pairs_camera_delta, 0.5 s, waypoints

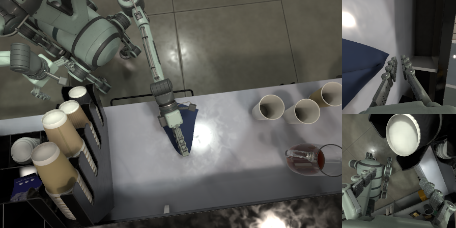R -392 -110 921, 0 15 99, -61 78 -12, 116. L 46 132 951, 32 90 29, 23 22 -95, 13. Camera 1786, 0 -15 -99

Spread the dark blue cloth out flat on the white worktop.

L: position x=-18 y=-34 z=-6 rotation rx=+15.5 ry=+22.9 rz=+17.4 grip=-13
